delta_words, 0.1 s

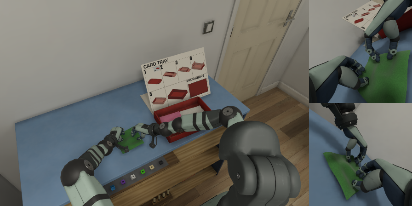R -96 893 640, -39 92 5, -78 -36 51, 17, tips 13 26 104, 18 55 105, 3 55 105, -11 56 102. L -169 893 640, 18 92 35, -1 35 -93, 17, tips 12 -26 104, 18 -56 105, 3 -55 105, -10 -56 102. Base. Camera 911, 0 71 71, 100 0 0

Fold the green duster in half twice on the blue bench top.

R right 3 down 2 near 2 tipaway 0 open 6t499494501i500500500m500500500r500500500 L right 4 down 2 near 13 tipaway 0 open 6t500507501i500500500m500500500r500500500 B500500500
